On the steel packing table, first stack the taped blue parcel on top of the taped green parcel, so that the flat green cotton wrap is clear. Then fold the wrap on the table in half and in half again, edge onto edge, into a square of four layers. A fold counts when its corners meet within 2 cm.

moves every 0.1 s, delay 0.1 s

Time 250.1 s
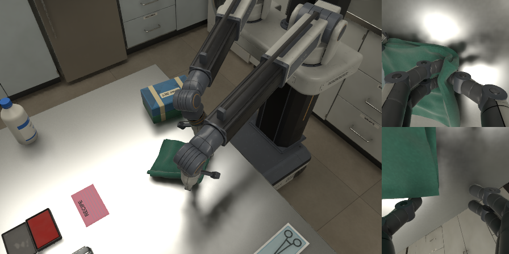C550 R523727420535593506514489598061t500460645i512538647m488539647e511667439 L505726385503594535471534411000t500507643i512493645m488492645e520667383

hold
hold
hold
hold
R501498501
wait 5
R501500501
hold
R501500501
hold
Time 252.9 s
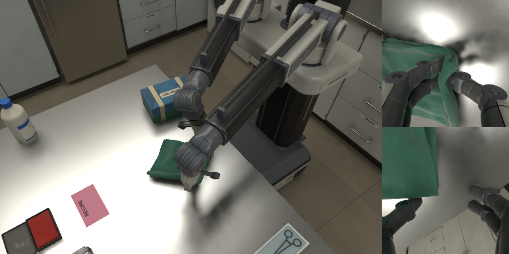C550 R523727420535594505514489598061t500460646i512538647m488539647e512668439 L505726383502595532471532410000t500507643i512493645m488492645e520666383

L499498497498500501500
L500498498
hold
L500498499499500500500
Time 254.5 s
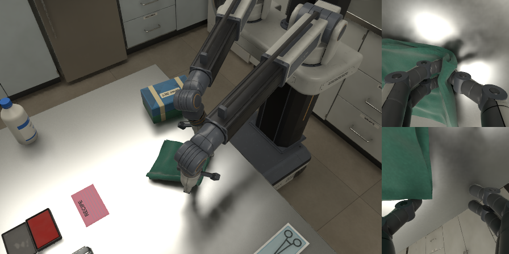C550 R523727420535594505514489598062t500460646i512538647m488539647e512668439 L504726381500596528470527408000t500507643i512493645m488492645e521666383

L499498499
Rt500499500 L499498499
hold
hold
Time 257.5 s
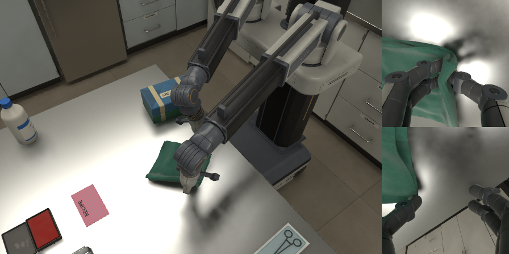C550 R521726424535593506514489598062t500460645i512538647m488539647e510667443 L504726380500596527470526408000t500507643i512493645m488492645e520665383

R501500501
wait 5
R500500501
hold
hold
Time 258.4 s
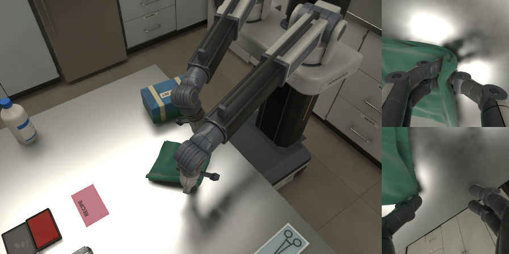C550 R521727423535593506514489598061t500460645i512538647m488539647e510667443 L504726380500596527470526408000t500507643i512493645m488492645e520665383

hold
Rt500499500
R501499501
hold
R501500500
hold
R500499499
R500500499
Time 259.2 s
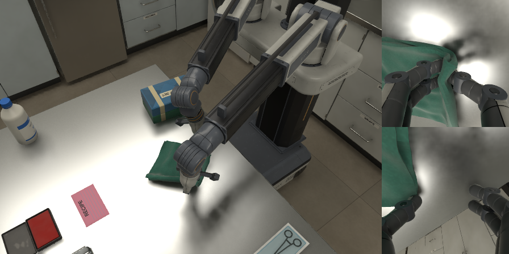C550 R521727423535593506514489598062t500460645i512538647m488539647e510668442 L504726380500596527470526408000t500507643i512493645m488492645e520665383

R500500498
R500500498
R500499498t500499501
R500500498
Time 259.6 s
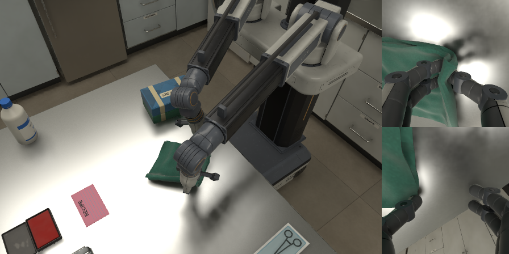C550 R521727422535594506514489598061t500460645i512538647m488539647e510668441 L504726380500596527470526408000t500507643i512493645m488492645e520665383

R500500498
R500500498
R500500498
R500500498
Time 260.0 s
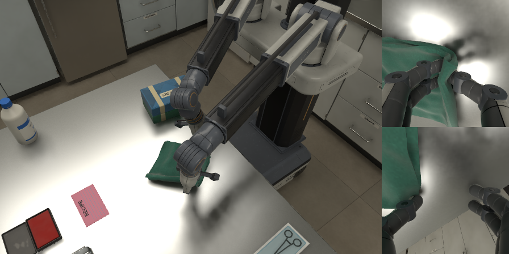C550 R520727421535594505514489598060t500461646i512538647m488539647e509668440 L504726380500596527470526408000t500507643i512493645m488492645e520665383

R500500499t500497500
hold
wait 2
R501499503
R502499504t500498500
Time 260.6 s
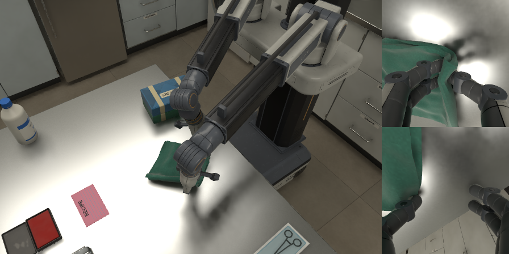C550 R520727420535594505514489598062t500460646i512538647m488539647e509668440 L504726380500596527470526408000t500507643i512493645m488492645e520665383

R502499506
R502499506
R502497506
R502496505t500501500
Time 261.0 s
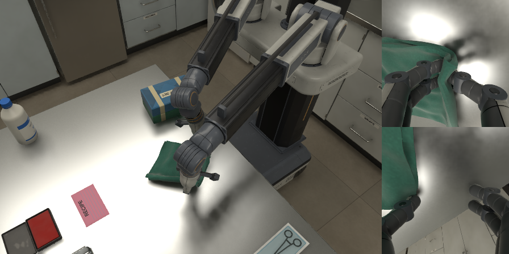C550 R521727422535594506514489598064t500458646i512538647m488539647e510668441 L504726380500596527470526408000t500507643i512493645m488492645e520665383

R501493504
R501491503t500502500
R501487503
R502485504
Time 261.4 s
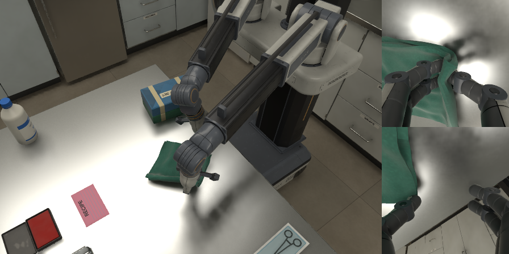C550 R521724423535593506514489598062t500459646i512538647m488539647e510666442 L504726380500596527470526408000t500507643i512493645m488492645e520665383

R503484504
R504485503
R504487503
R504490503
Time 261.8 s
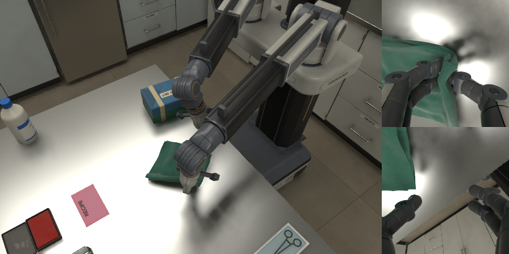C550 R522719424535594506514489598062t500460646i512538647m488539647e511661444 L504726380500596527470526408000t500507643i512493645m488492645e520665383

hold
hold
hold
L500498500499500501500m500506498
L500498500498500501500t500496498i500502499m500503499
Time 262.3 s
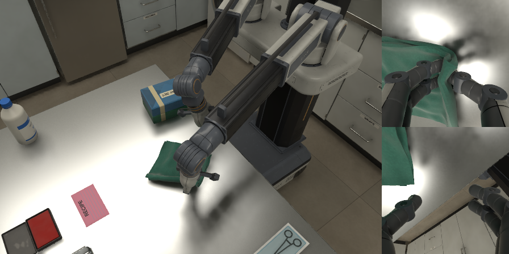C550 R523717425535593506514489598062t500460646i512538647m488539647e512659444 L504726380500596527470526408000t500507643i512493645m488492645e520665383

L500497500498500501500t500508501i500492501m500492501
L500496500498500501500t500508502i500493502m500493501
L500495499498500501500t500518502i500484502m500484501
L500493499498500501500t500507501i500494501m500494501
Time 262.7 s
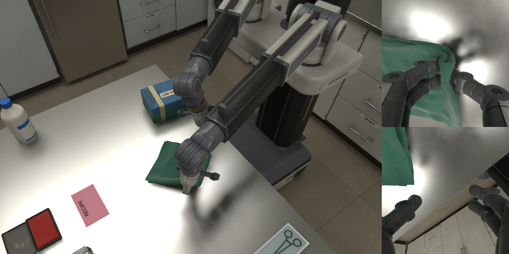C550 R523717425535593506514489598062t500460646i512538647m488539647e512659444 L503725380499597525470523407006t500512644i512488645m488488646e521665384

L500492500498500501500t500512501i500489501m500489501
L500490500497500500500t500503500i500496500m500496500
L500488500t500511500i500488500m500489500
L499485500498500501500t500517500i500483500m500483500
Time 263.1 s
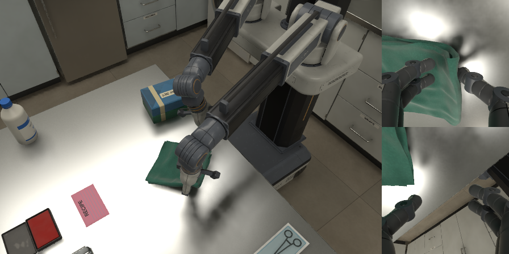C550 R523717425535593506514488598062t500460646i512538647m488539647e512659444 L503723379498598522470520407030t500524646i512478647m488477647e521662385

L500485501t500520500i500480500m500480500
L501485502t500514500
L502484502499499500500
L501483501m500497500
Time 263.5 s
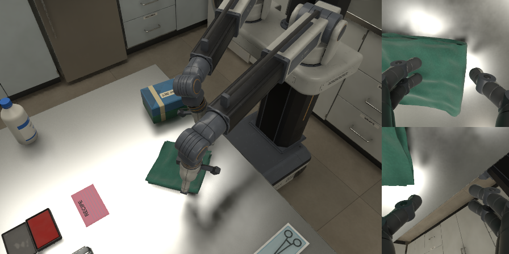C550 R523717425535593506514489598062t500460646i512538647m488539647e512659444 L503718379497598520470518406067t500543646i512459647m488459647e522657386

L501482502498500500500
L501482503
L503481504498500501500
L504482505
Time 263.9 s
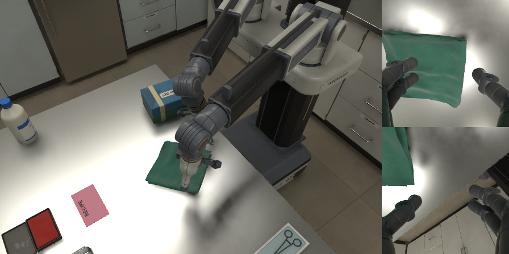C550 R523717425535593506514488598062t500460646i512538647m488539647e512659444 L503711379497598518470516406072t500545646i512456647m488456647e522652388

L506483506
L507485507499500500500
L508487507
L508489508499500500500
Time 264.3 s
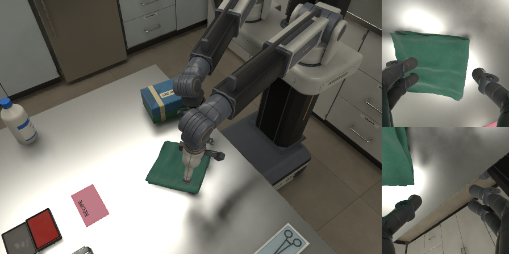C550 R523717425535593506514488598062t500460646i512538647m488539647e512659444 L505705381496599516470515406072t500545646i512456647m488456647e524646390

L505493505
L502496503
hold
hold
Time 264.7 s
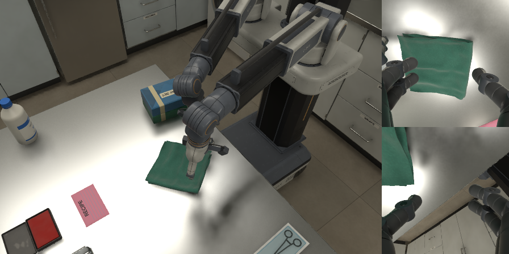C550 R523717425535593506514489598062t500460646i512538647m488539647e512659444 L507702383496599516470514405072t500545646i512456647m488456647e526644392

hold
R499494501500500502500t500498500i500503500m500503500 L504496501499499500500t500502500i500498500m500498500
R497489500499499503500t500496500i500505500m500504500 L507492500498498500500t500504500i500496500m500497500
R494484500498499504500i500505500m500505500 L509489500498497500500m500497500
R491482500498500504500t500497500 L510488500498496499500t500504500i500496500m500496500
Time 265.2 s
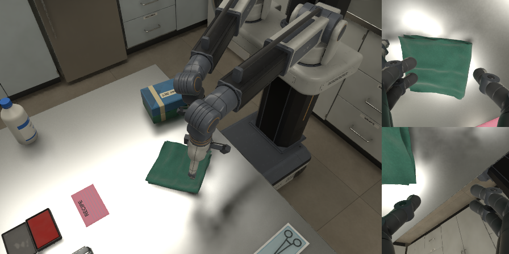C550 R522715425532594505514490599067t500457646i512541647m488541647e512658444 L509701383496599514472512405076t500547646i512454647m488454647e528643393

R488482501499500505500t500496500i500504500m500505500 L512488500498496499500
R486482501499500506500t500496500i500504500 L514487500498496499500t500504500i500496500m500496500
R483484502498499506500t500495500i500505500m500505500 L516486501498496499500
R480485502498499506500t500496500 L516486501497495499500t500503500i500497500m500497500
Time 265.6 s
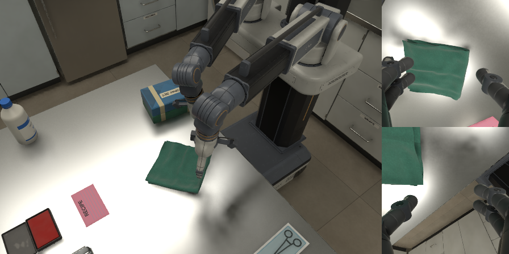C550 R517708424526597504514493599076t500453646i512546647m488546647e511651445 L514696382497599511478510403083t500551646i512450647m488451647e531639394

R476486504498499506500t500495500i500505500m500505500 L517486501497495499500t500503500i500497500m500497500
R473488506498500506500 L518487500497495499500t500503500i500497500m500497500
R470490506498500506500t500495500i500505500m500505500 L519487500498495499500t500503500i500497500m500496500
R470492505498500507500t500497500m500503500 L519487500497495499500t500503500i500497500
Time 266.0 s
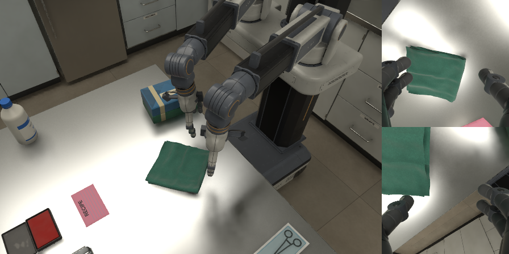C550 R506703426518598501514497599085t500448646i512551647m488551647e507646447 L521691382497600507485507401090t500554646i512447647m488447647e537635397

R471494505498499507500t500495500i500505500m500505500 L519488500497495499500t500503500i500497500m500496500
R473496506498499506500t500497500i500503500m500503500 L519490501497495499500t500503500i500496500
R473497506498500506500t500495500i500505500m500505500 L519490501498496499500t500503500m500497500
R475498504498500506500 L518490501498496499500
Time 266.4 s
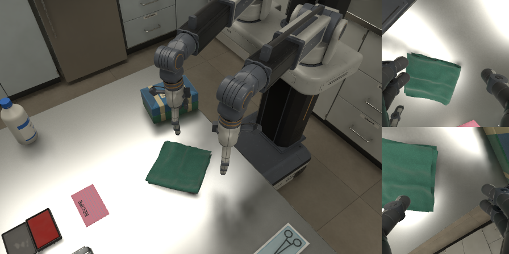C550 R494702427509600499513500599094t500444646i512555647m488555647e501643450 L528687381498600503492503400097t500558646i512443647m488444647e544632399

R478499504498500506500 L516492501498496499500
R481499504498499505500 L514494502498496499500
R484499504499499505500 L513495501498497499500
R488498503499500504500 L511496500498497499500
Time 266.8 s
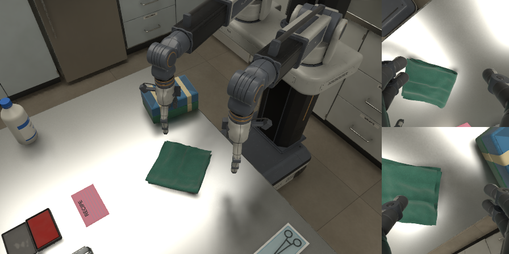C550 R485702428502600496512504599100t500441646i512558647m488558647e497643452 L534685381499600500497500400100t500559646i512442647m488442647e549629401

R494498502 L507497499
hold
hold
R500499501
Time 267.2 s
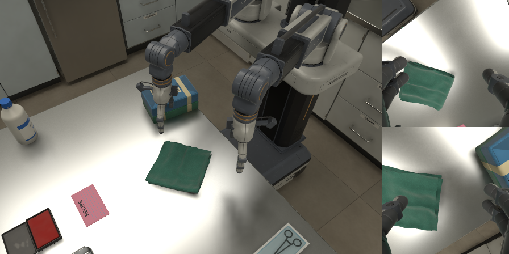C550 R482702429499600495512505599100t500441646i512558647m488558647e496643453 L537684381500600499499499400100t500559646i512442647m488442647e551629402

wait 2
R501494503500498501500t500499500i500502500m500502500
R501489506500495501500t500497500i500503500m500504500
R500484510500494501500
R499481514500494501500t500496500i500504500m500504500
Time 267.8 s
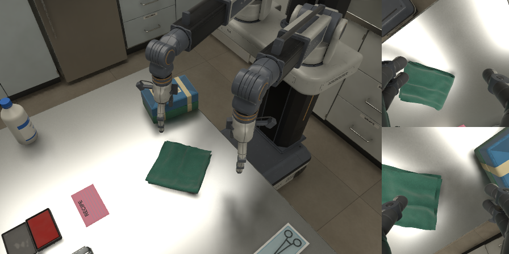C550 R482700430499600495509505599103t500440646i512559647m488559647e496642454 L537684381500600499499499400100t500559646i512442647m488442647e551629402

R498478516500493501500
R498476518500492501500t500496500i500504500m500503500
R497477519500491502500
R498479522500491502500t500496500i500504500m500504500
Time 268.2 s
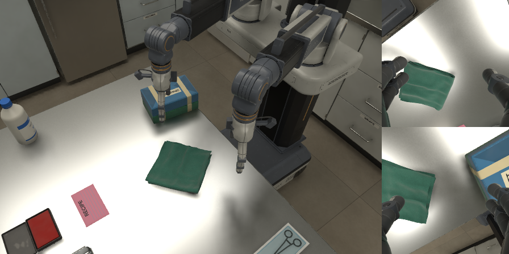C550 R481692435498600495499505600111t500436646i512563647m488563647e496635459 L537684381500600499499499400100t500559646i512442647m488442647e551629402

R497480525500492501500
R496481528500492501500t500497500i500503500m500504500
R496482531500491501500
R496483532500491502500t500497500i500503500m500503500
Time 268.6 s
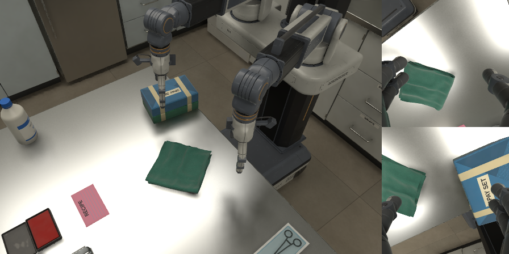C550 R480684445496600494487505599119t500431646i512568647m488568647e496629468 L537684381500600499499499400100t500559646i512442647m488442647e551629402

R495484530500492502500
R494487529501492501500
R494489526501493501500
R495492524500493501500
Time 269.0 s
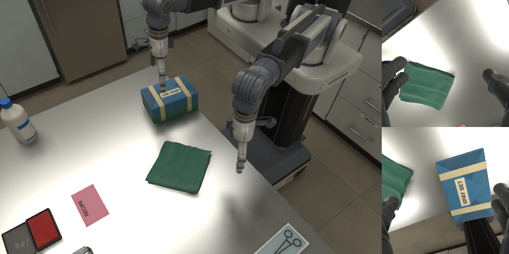C550 R477678457495600494475505597125t500428646i512571647m488571647e496624479 L537684381500600499499499400100t500559646i512442647m488442647e551629402

R497494519500494501500
R499496515500495501500
R500497508500497501500
hold
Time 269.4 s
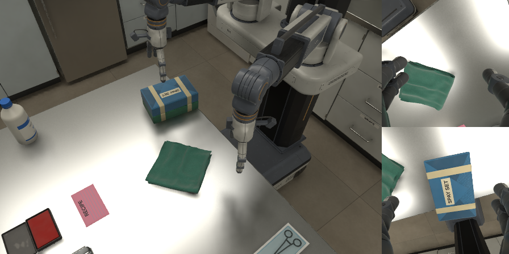C550 R476676465494600493467504594125t500428646i512571647m488571647e495623487 L537684381500600499499499400100t500559646i512442647m488442647e551629402

hold
hold
hold
hold
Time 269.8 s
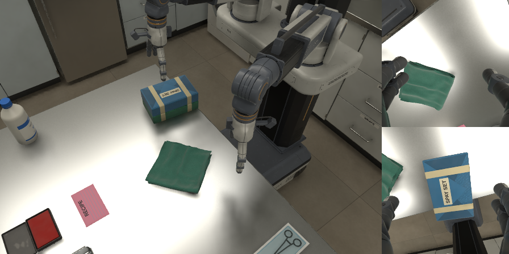C550 R475676465493600493466504594125t500428646i512571647m488571647e496623487 L537684381500600499499499400100t500559646i512442647m488442647e551629402

hold
hold
hold
hold
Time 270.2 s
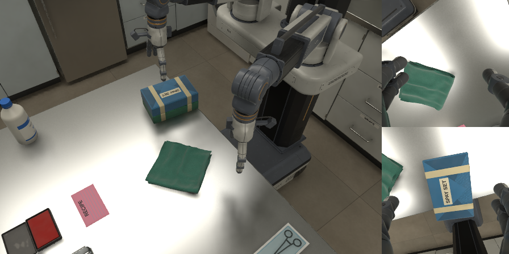C550 R476676465494600493466504594125t500428646i512571647m488571647e496623487 L537684381500600499499499400100t500559646i512442647m488442647e551629402

done
